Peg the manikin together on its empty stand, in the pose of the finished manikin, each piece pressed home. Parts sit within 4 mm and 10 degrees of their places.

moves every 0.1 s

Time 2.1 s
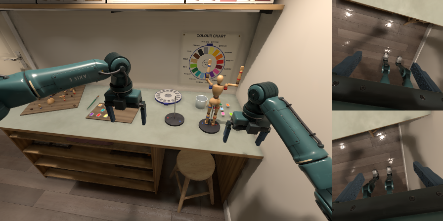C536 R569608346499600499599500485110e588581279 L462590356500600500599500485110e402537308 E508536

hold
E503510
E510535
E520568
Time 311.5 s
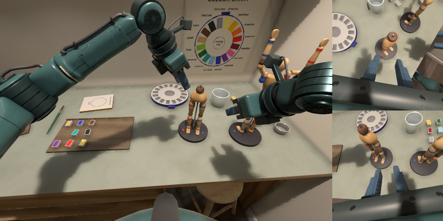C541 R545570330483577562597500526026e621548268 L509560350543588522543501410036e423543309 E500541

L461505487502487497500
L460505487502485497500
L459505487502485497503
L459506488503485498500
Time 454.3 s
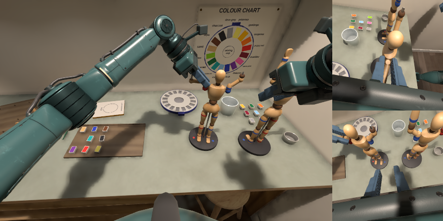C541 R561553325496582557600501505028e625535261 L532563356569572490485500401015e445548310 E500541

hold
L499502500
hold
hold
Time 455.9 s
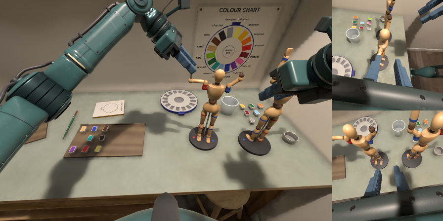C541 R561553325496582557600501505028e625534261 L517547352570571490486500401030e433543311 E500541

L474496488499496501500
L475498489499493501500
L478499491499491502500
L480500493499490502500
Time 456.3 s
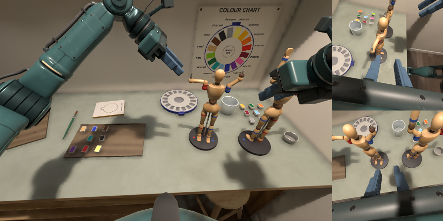C541 R561553325496582557600501505028e625534261 L507546348569572497497499400030e421546309 E500541

L480500494499489502500
L480501494499488501500
L479501494499488501500e474500491
L479501493499488502500
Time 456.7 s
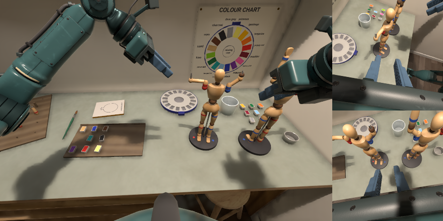C541 R561553325496582557600501505028e625533261 L498546345567574508514498401030e410547305 E500541

L479500492499488502503
L479500492499487502500
L478501493499487502497
L477501493499488502500
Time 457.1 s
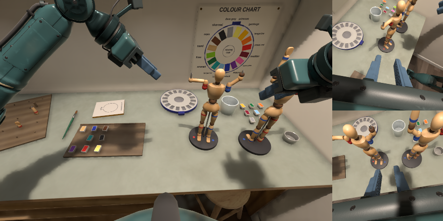C541 R561552325496582557600501505028e625534261 L489546342562576520533497406030e401546301 E500541

L477501494499488502500
L478501493499487502500
L478501493499488502500
L479501493499488502500
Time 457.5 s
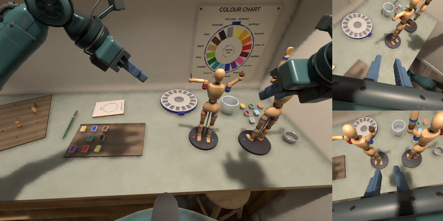C541 R561552325496582557600501505028e625534261 L480547340556577529549497413030e393546296 E500541

L479500494499488502503
L479499494499489502500
L479499493499489501496
L480500493499490502500
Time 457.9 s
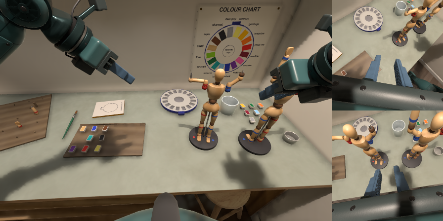C541 R561552325496582557600501505028e625534261 L472546337550579537562498421031e387545291 E500541

L481501494499490502497
L482501495499490501500
L483501494499491501500
L484500494499491502500
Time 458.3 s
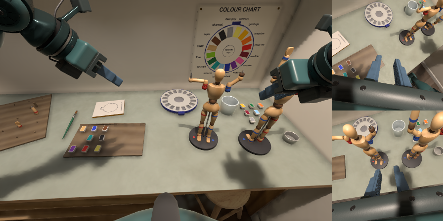C541 R561552325496582557600501505028e625534261 L464547335541580543573498432028e382544287 E500541

L485499496499491502500
L485499496499492501500
L485499496500493501500
L486500495500493501500
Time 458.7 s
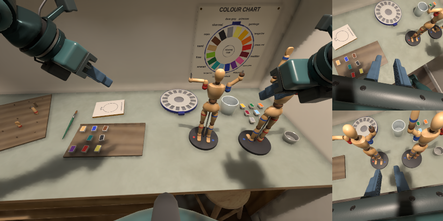C541 R561552325496582557600501505028e625534261 L457546333535581547581499441028e379542283 E500541

L487500495499493501503
L487501495499493501500
L488501496500493501496
L492501498
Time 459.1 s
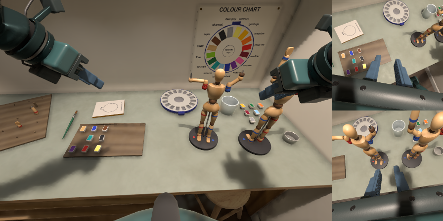C541 R561552325496582557600501505028e625534261 L452547332529582550586500450027e376542280 E500541

L498501499
L500501500499500500500
hold
L500500500
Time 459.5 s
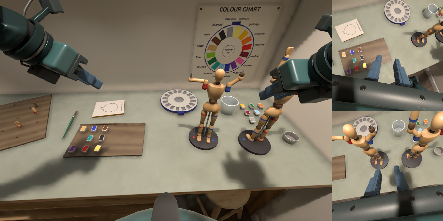C541 R561552325496582557600501505028e625534261 L452547331529582549587500450027e376542280 E500541

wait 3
B500502500
B500504500
R500500500 B500506500
B500508501
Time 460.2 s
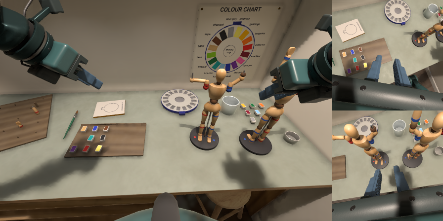C541 R561552325496582557600501505028e625534261 L452547331529582549587500450027e376542280 E500541

B500509501
B501511501
B501513500
L500500500 B501516500
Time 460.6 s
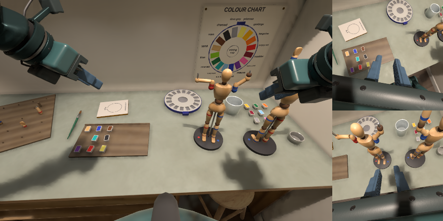C541 R561553325496582557600501505028e625534261 L452547331529582549587500450027e376542280 E500541

B500517501
B500519501
B500520501
B501522501
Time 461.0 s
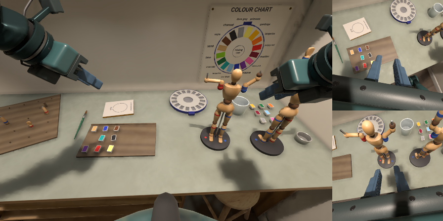C541 R561553325496582557600501505028e624534261 L452547331529582549587500450027e375542280 E500541

B501524501
B501526501
B501527502
B501528502
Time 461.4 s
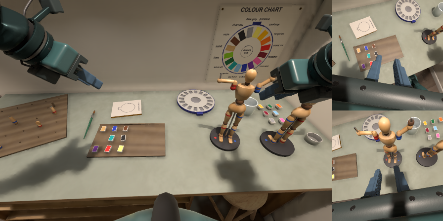C541 R561552325496582557600501505028e624534261 L452547331529582549587500450027e375541280 E500541

B501530502
B501532501
B501533501
B501534502
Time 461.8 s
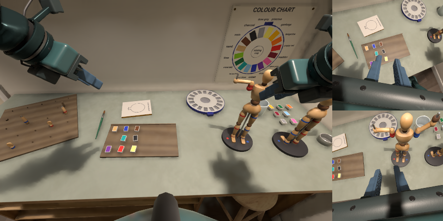C541 R561552325496582557600501505028e625534261 L452547331529582549587500450027e376541280 E500541

B501535502
B501536502
B501537502
B501537502
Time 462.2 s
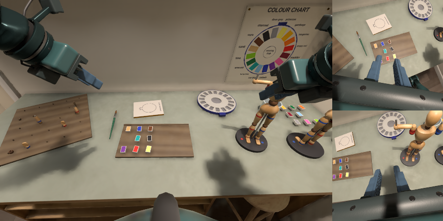C541 R561552325496582557600501505028e625534261 L452547331529582549587500450027e376541280 E500541

B501538502
B501540502
B501541502
B501541502
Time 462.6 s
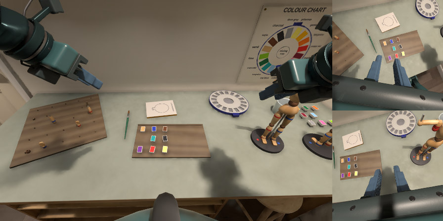C541 R561553325496582557600501505028e623534261 L452547331529582549587500450027e374541280 E500541

B501541502
B501541502
B502542502
B502542502
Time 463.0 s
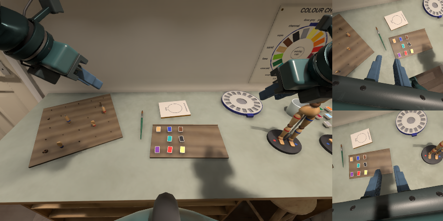C541 R561552325496582557600501505028e625534261 L452547331529582549587500450027e376542280 E500541

B501542502
B501542502
B501542502
B501542502
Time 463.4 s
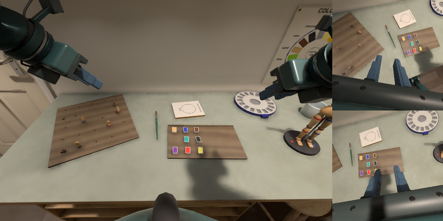C541 R561552325496582557600501505028e625534261 L452547331529582549587500450027e376542280 E500541

B501542502
B501542502
B501542502
B502541502
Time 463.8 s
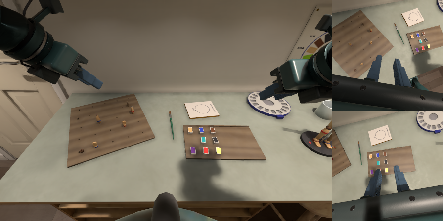C541 R561552325496582557600501505028e625534261 L452547331529582549587500450027e376541280 E500541

B502540502
B501539502
B501538502
B501537502
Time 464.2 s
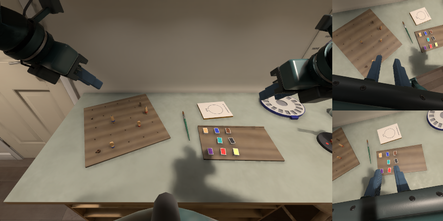C541 R561553325496582557600501505028e623534261 L452547331529582549587500450027e374541280 E500541

B501537502
B501536502
B501535502
B501533502
